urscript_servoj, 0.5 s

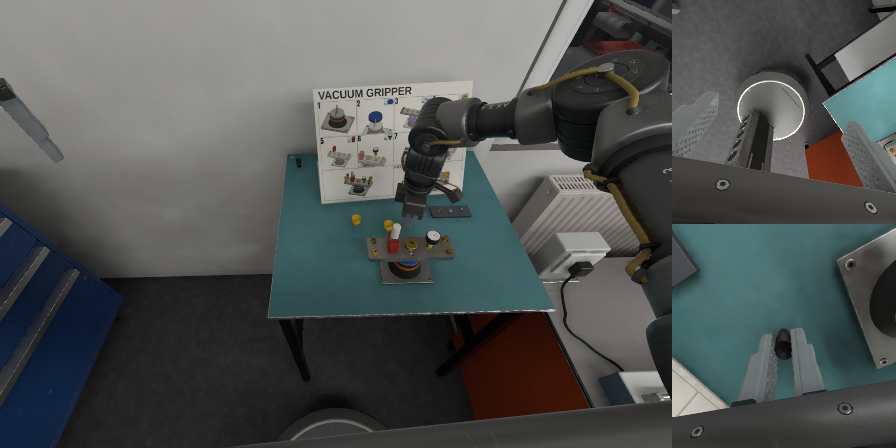R joints 95 20 -125 77 -58 11 77, 597 -235 35, 0 0 -100, -95 32 0, 14. L joints 161 41 -133 120 -76 47 -168, 392 340 420, 0 0 -100, 61 -79 0, 110. Torso joints 755. Base. Camera 127 -6 625, 63 -5 -78, -9 -100 0
servoj([1.6548, 0.3541, -2.1796, 1.3480, -1.0172, 0.1957, 1.3512]) # right
rq_move(223) # right
servoj([2.8132, 0.7225, -2.3300, 2.0992, -1.3323, 0.8167, -2.9331]) # left
rq_move(0) # left
set_torso([0.755])
set_base([0.000, 0.000, 0.0000])

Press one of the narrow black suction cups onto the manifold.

servoj([1.8358, 0.5098, -2.1031, 1.6883, -1.1482, 0.1835, 1.4420]) # right
rq_move(226) # right
set_base([0.000, 0.000, -0.0002])
